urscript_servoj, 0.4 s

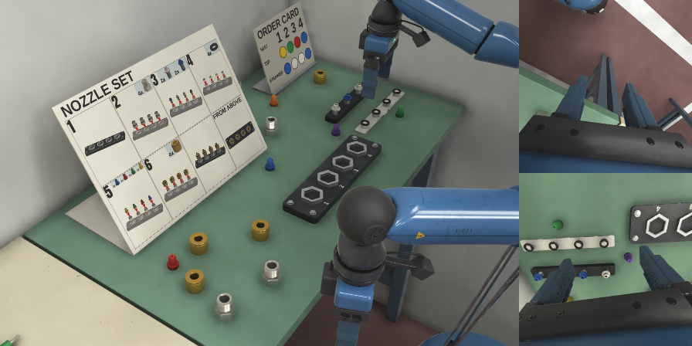R joints 3 7 102 0 -109 -3, 470 -236 133, 0 0 -100, 0 100 0, 94. L joints 37 -12 111 0 -99 -22, 300 382 75, 0 0 -100, -26 97 0, 52. Torso joints 831. Base. Camera 163 952 812, 35 -70 -62, -89 -45 1
servoj([0.0485, 0.1199, 1.7747, -0.0002, -1.8948, -0.0486]) # right
rq_move(0) # right
servoj([0.6459, -0.2151, 1.9460, 0.0001, -1.7301, -0.3838]) # left
rq_move(113) # left
set_torso([0.831])
set_base([0.000, 0.000, 0.0000])

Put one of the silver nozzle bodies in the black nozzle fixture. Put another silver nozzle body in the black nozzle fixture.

servoj([0.0491, 0.1217, 1.7713, 0.0001, -1.8939, -0.0491]) # right
servoj([0.6433, -0.2136, 1.9445, -0.0007, -1.7306, -0.3812]) # left
set_base([0.044, 0.017, -0.0367])
